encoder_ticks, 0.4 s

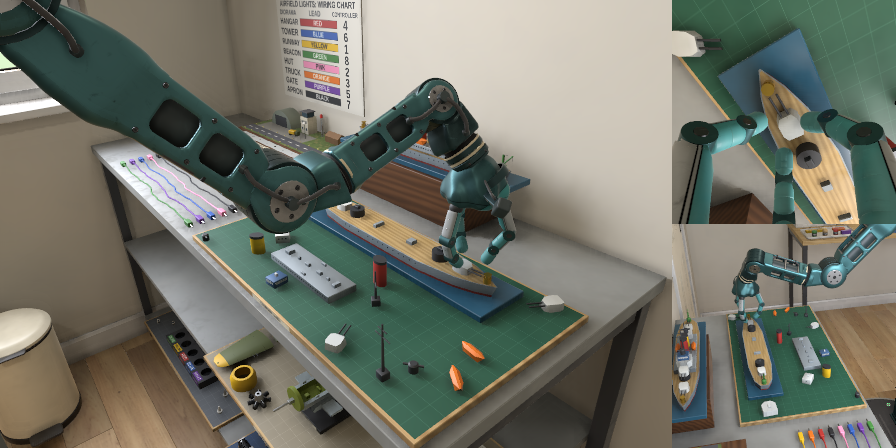R joints 2 36 75 -32 -86 -131, 604 -78 78, -1 0 -100, -55 83 0, 37, tips 0 -27 153, 23 13 152, -23 13 152. Torso joints 691. Base. Camera 57 -527 491, 49 74 -46, 82 -57 -5
2073,2458,2897,1688,1075,562,37,0,-27,153,23,13,152,-23,13,152,691,0,0,2048

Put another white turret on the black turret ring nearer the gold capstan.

2195,2543,2755,1867,1265,276,40,0,-28,153,25,14,152,-24,14,152,691,0,0,2048
